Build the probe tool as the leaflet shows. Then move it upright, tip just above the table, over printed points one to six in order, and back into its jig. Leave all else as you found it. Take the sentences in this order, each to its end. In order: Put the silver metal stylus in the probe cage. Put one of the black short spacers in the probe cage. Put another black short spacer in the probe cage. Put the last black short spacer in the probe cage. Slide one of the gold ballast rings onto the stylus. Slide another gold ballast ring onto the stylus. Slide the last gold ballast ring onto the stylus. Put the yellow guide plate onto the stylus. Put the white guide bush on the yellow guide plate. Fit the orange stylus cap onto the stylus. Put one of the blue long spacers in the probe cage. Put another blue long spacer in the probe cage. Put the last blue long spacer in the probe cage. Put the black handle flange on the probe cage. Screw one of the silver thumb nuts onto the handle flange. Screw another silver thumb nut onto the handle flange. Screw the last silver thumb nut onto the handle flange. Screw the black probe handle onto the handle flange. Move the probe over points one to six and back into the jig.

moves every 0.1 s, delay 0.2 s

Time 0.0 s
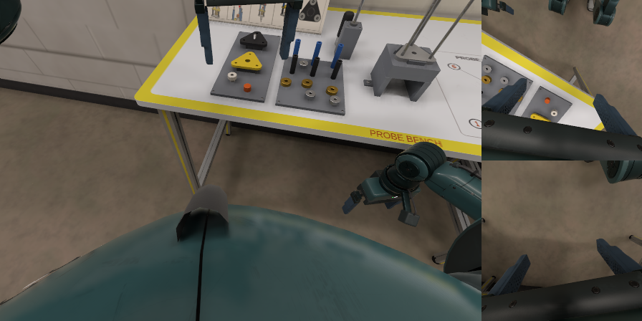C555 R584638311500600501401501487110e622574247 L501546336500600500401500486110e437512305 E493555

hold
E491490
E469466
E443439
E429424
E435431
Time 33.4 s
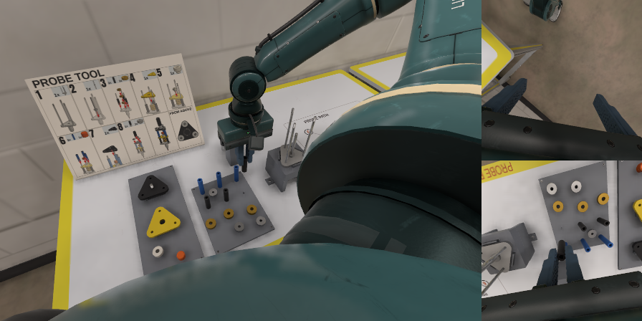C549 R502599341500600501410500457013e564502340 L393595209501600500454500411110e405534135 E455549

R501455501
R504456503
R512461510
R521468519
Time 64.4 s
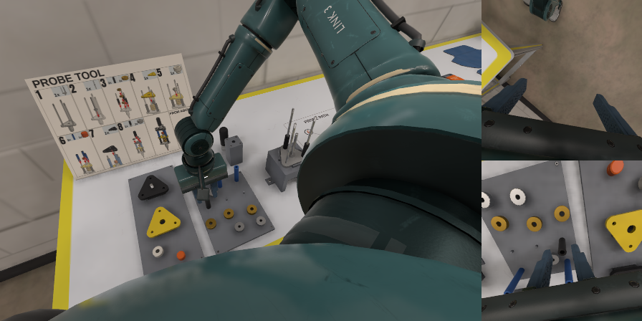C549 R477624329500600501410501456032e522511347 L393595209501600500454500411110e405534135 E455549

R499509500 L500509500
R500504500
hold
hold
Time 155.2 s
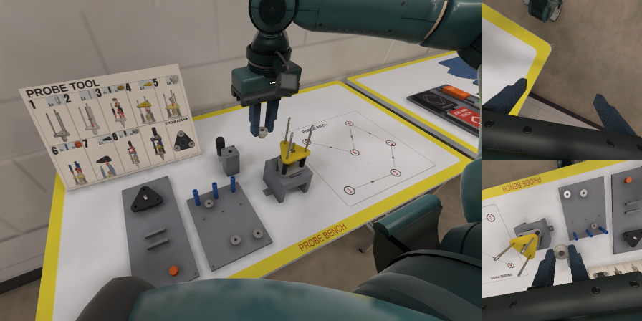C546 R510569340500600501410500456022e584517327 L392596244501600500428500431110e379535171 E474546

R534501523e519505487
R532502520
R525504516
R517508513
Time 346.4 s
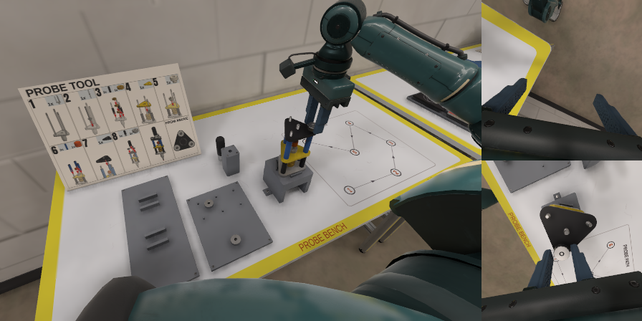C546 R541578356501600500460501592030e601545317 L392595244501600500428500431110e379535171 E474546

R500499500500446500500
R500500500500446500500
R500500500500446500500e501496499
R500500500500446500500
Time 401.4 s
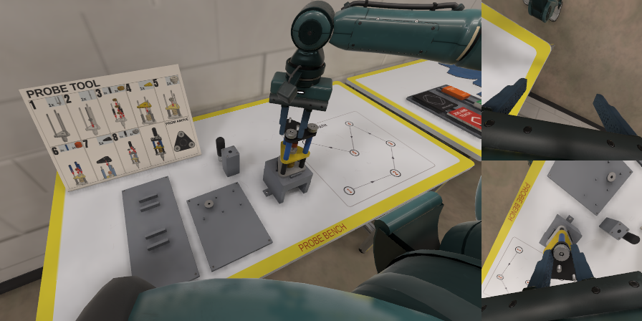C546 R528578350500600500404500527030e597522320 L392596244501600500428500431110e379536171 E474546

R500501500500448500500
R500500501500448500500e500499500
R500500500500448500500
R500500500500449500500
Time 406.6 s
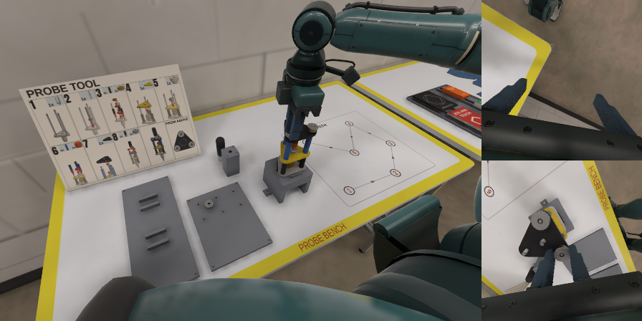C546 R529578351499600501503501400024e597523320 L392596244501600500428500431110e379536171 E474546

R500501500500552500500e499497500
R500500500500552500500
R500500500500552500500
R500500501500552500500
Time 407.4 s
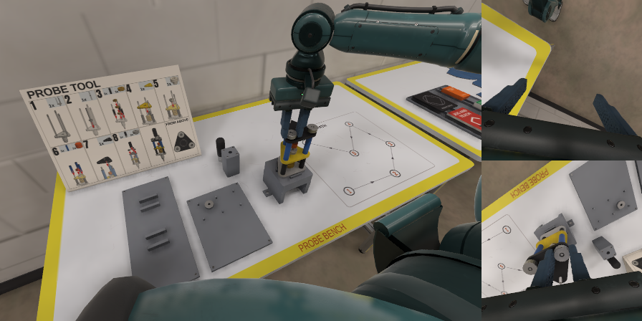C546 R528578350500600500400500493024e597522320 L392596244501600500428500431110e379536171 E474546

R500500500500552500500e500496500
R500501500500552500500
R500501500500551500500
R500500500500547500500
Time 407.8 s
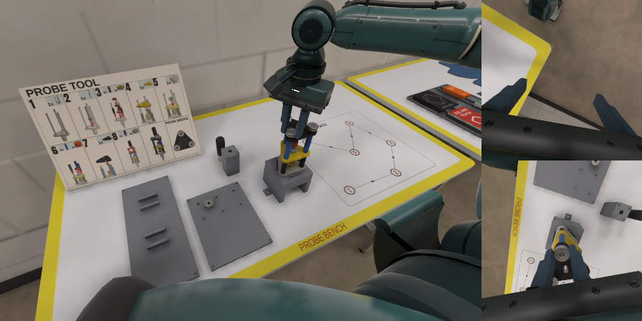C546 R528578350500600500423500564024e597521320 L392596244501600500428500431110e379536171 E474546

R501500500500542500500e499497500
R501500500500531500500
R501501500500520500500
R500501500500510500500
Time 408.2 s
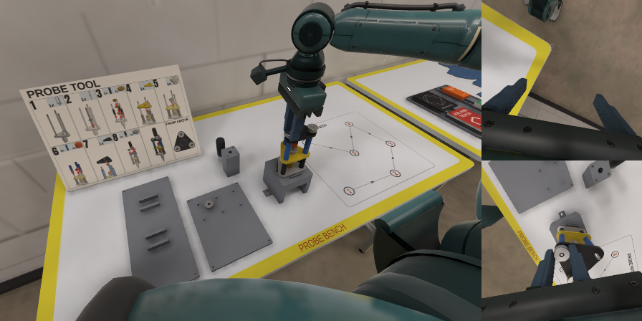C546 R527579350500600500475500597024e597521320 L392596244501600500428500431110e379535171 E474546

hold
hold
R501500500500500500515
R501500500500500500506
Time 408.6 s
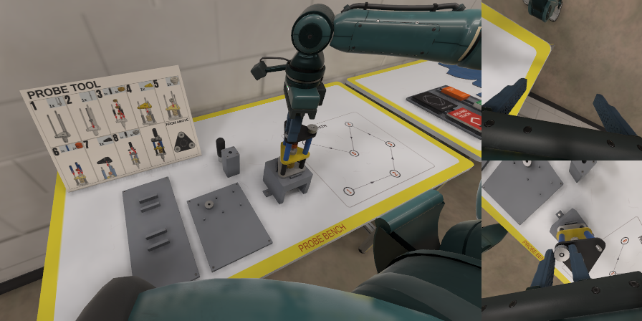C546 R527579351500600500501500600024e597521320 L392597244501600500428500431110e379536171 E474546

R500500500
hold
R499500500500499500500
R499500500500494500500
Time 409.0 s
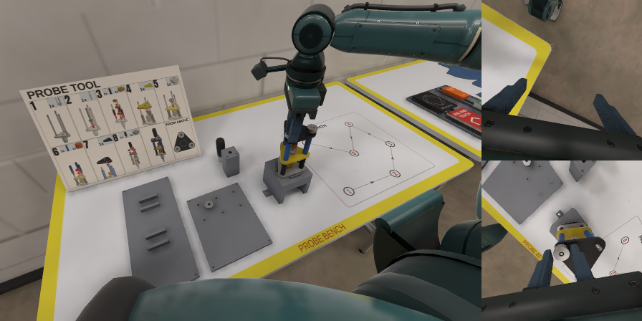C546 R528579351500600500501500600030e597521319 L392597244501600500428500431110e379536171 E474546

R500500500500486500500
R500500500500475500500
R500500500500465500500
R500500500500456499500e499499500
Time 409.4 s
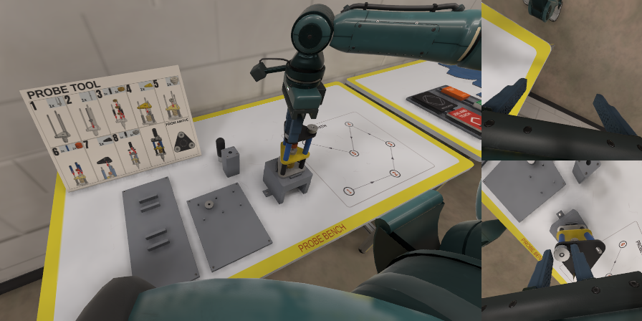C546 R527579350500600500491500600030e597521320 L392597244501600500428500431110e379536171 E474546

R500500500500451500500
R500500500500450500500
R501500500500450500500
R501500500500449500500e500499500
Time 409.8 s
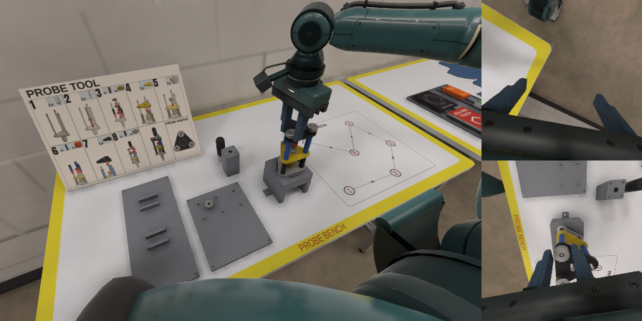C546 R527578350500600500435500576030e597521320 L392596244501600500428500431110e379536171 E474546

R500500500500449500500
R500500500500449500500
R500501500500450500500
R500500501500450500500e500500500
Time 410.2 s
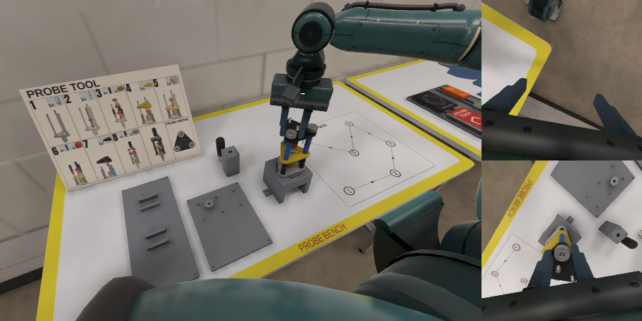C546 R528579350500600500401500511030e597522320 L392596244501600500428500431110e379536171 E474546

R500500500500449500500
R500500500501449500500
R500501500500449500500
R500500500500449500500e500499500
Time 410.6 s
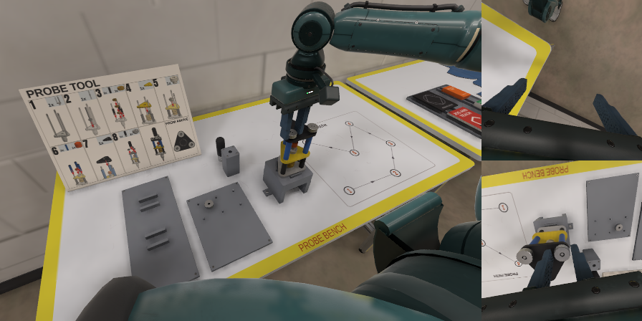C546 R528578350500600500420500440030e597522320 L392596244501600500428500431110e379536171 E474546

R500500499500450500500
R500500499500450500500
R500500500500449500500
R500500501500449500500e500499500
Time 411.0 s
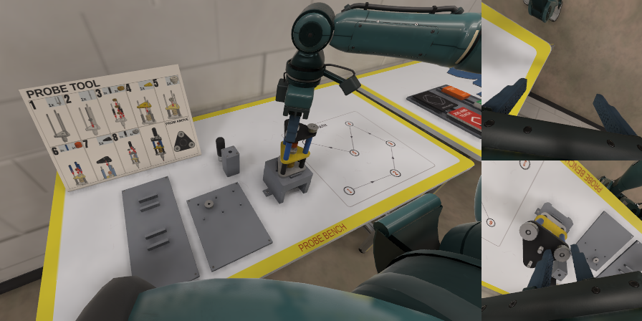C546 R529579350499600501474500404030e597523320 L392596244501600500428500431110e379536171 E474546

R500500500500450500500
R500499500501450500500
R501500500501450500500
R501500500500453500500
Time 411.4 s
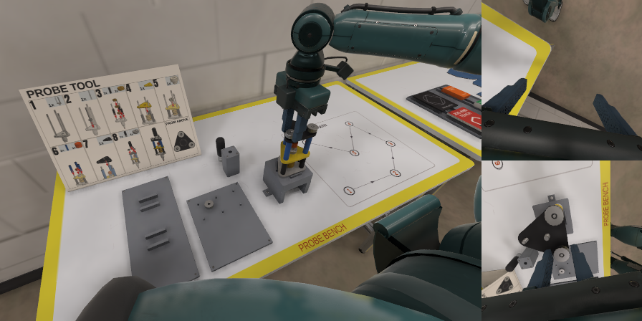C546 R529579351499600500554500416030e597523320 L392596244501600500428500431110e379536171 E474546

R500500500500459500500e500498500
R499500500500470500500
R499500500500480500500
R500501500500490500500
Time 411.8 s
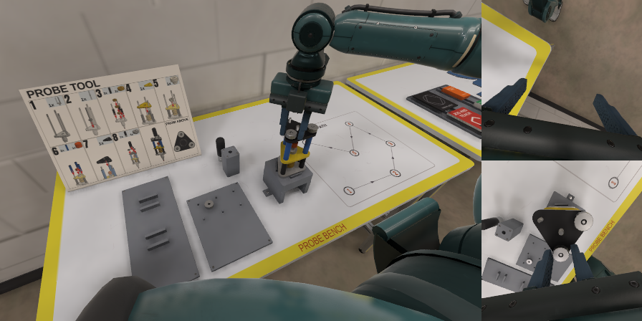C546 R529579351499600500595501470030e597524320 L392596244501600500428500431110e379536171 E474546

hold
hold
R500500500500500500470
hold
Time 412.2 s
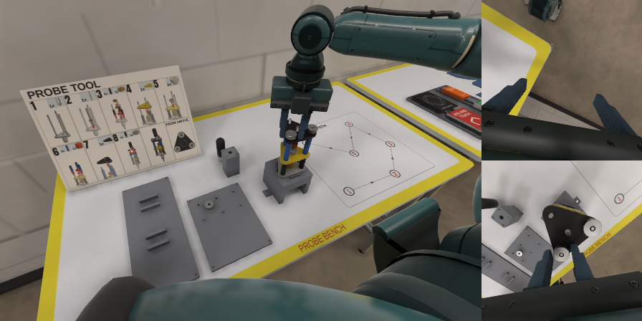C546 R528579351499600500599501488030e597525320 L392597244501600500428500431110e379536171 E474546

hold
hold
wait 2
R500500500500506500500
R500500500500512500500
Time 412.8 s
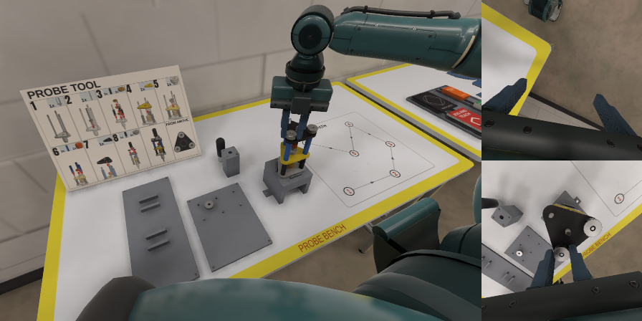C546 R528579351499600500599501488024e597525320 L392597244501600500428500431110e379536171 E474546

R500499500500518500500
R500499501500522500500
R501499501500524500500
R501500500500524500500
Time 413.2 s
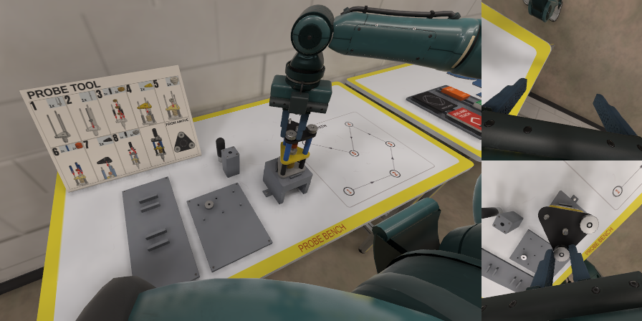C546 R528579351499600500596501473024e597525320 L392597244501600500428500431110e379536171 E474546

R500500500500524500500
R500500500500525500500e500496499
R500500500500525500500
R501499500500524500500
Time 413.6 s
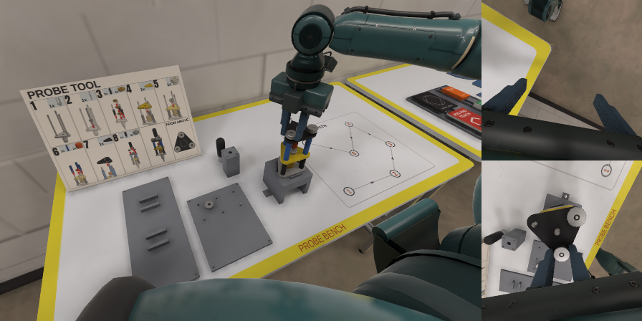C546 R529579351499600500583501445024e597525320 L392597244501600500428500431110e379536171 E474546

R501499500500524500500
R500499500500524500500
R500500499500524500500
R500500499500524500500
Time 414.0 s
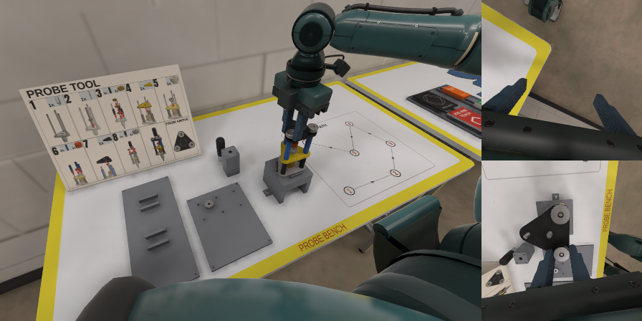C546 R529579351499600500554501416024e597524320 L392596244501600500428500431110e379536171 E474546

R500499500500524500500
R500499500499523500500
R500499500499518500500e499496500
R500499499500512500500
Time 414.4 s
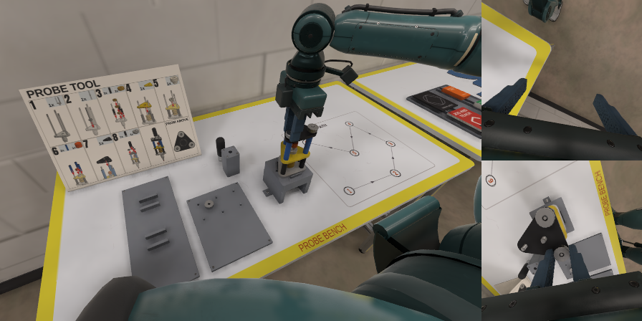C546 R529579351499600501526501403024e597524320 L392596244501600500428500431110e379536171 E474546

R500499499500509500500
R500499500500508500500
R500499500500508500500
R500499500500508500500
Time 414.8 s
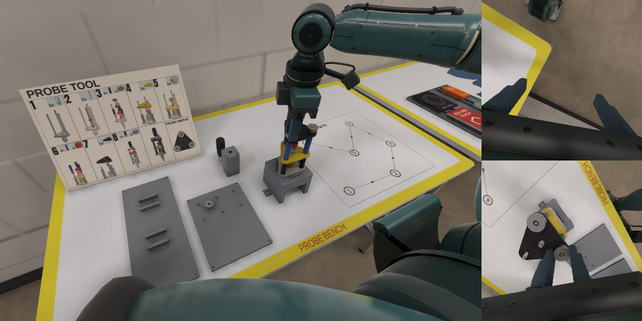C546 R529579351499600501501501400024e597523320 L392596244501600500428500431110e379536171 E474546

R500499500500508500500
R500499500500508500500
R500499500500508500500
R501499500500508500500
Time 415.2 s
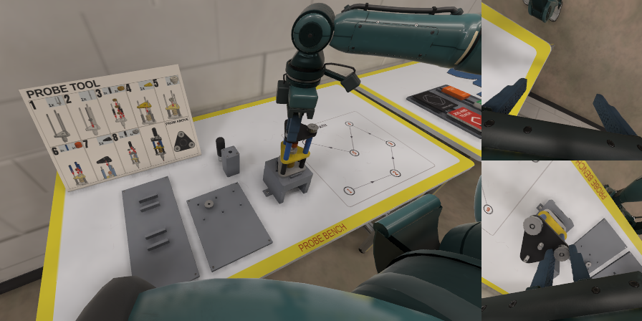C546 R529579351499600501491500400024e597523320 L392596244501600500428500431110e379536171 E474546

R501500500500509500500
R500500500500509500500
R500500500500508500500
R500500500500508500500
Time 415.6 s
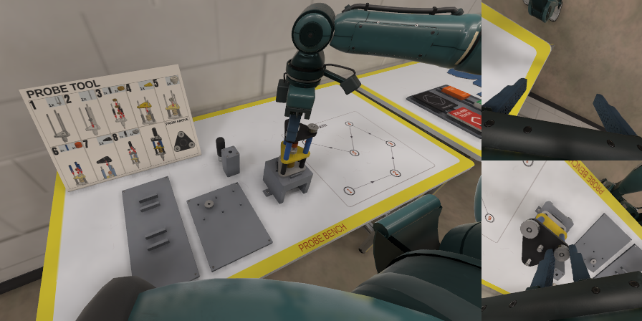C546 R529579351499600501477500403024e597523320 L392596244501600500428500431110e379536171 E474546

R501500500500509500500
R501500500500509500500
R500500500500508500500
R500500500500509500500
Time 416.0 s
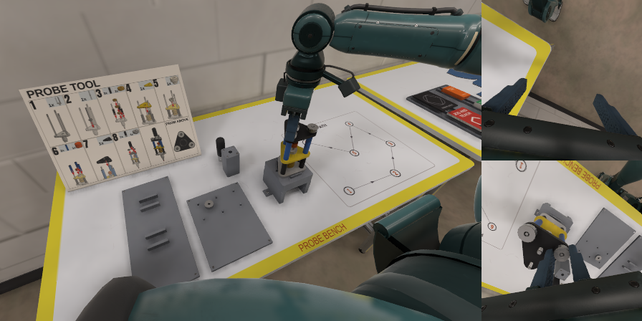C546 R529579350499600501466501406024e597523320 L392596244501600500428500431110e379536171 E474546

R500500500500515500500
R500499500500521500500e499496500
R500499500500524500500
R500499500500524500500
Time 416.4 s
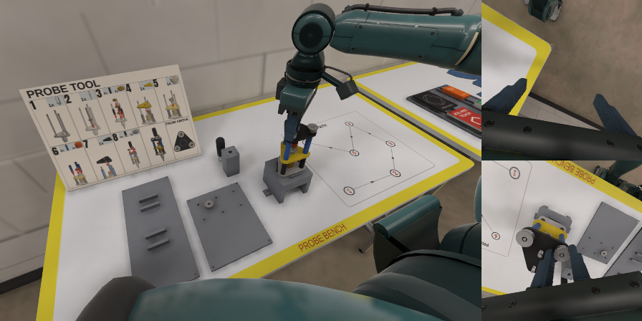C546 R529579350499600501451500413024e597524320 L392596244501600500428500431110e379536171 E474546

R500499500500524500500
R500499500500523500500
R500499501500518500500
R500499501500512500500
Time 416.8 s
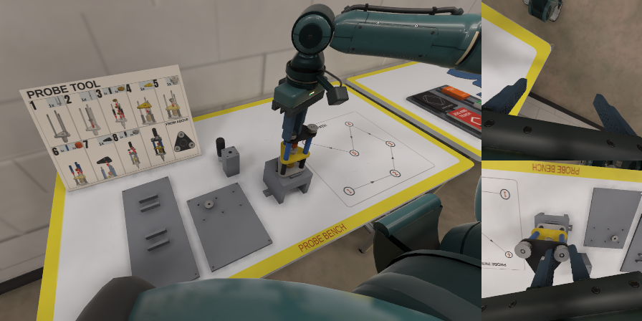C546 R529579350500600501427500432024e597523320 L392596244501600500428500431110e379536171 E474546

R500499500500509500500
R500499500500508500500
R500499500500508500500
R500499500500509500500
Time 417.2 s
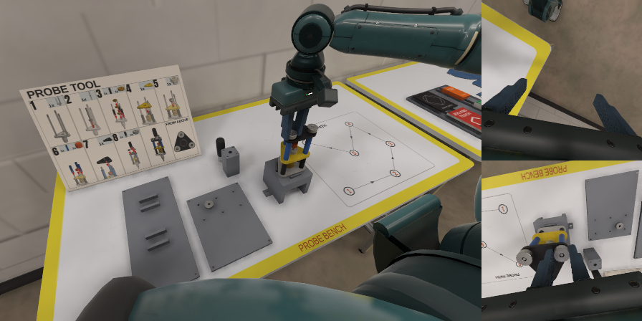C546 R528579350500600501412500452024e597523320 L392596244501600500428500431110e379536171 E474546

R500499500500509500500
R500499500500508500500
R500499500500508500500
R500499500500509500500e499496500
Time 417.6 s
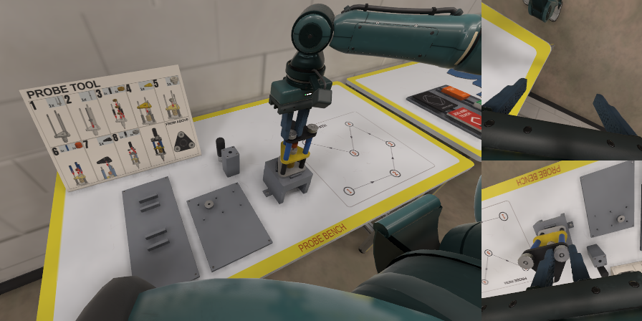C546 R528579350500600501407500463024e597523320 L392596244501600500428500431110e379536171 E474546

R500499500500509500500
R500500500500498500500
hold
hold
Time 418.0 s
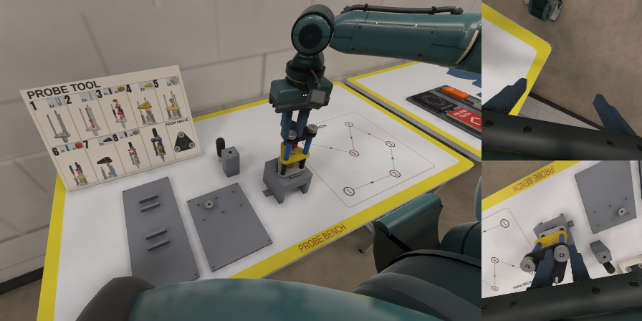C546 R528579350500600501404500473024e597522320 L392596244501600500428500431110e379536171 E474546

hold
hold
R499500500500505500500
R499499500500511500500
R500499500500513500500
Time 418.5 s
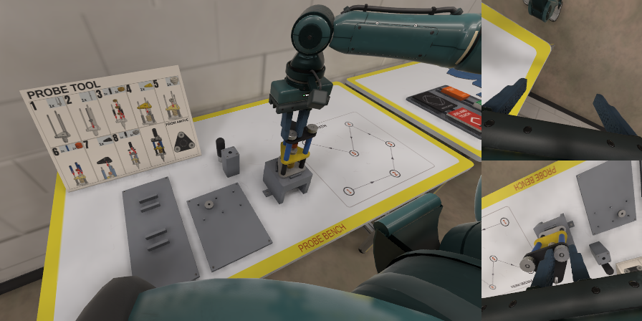C546 R528579350500600500405500470024e597523320 L392597244501600500428500431110e379536171 E474546

R500499500500514500500
R501499500500514500500
R501499500500514500500
R500500500500514500500
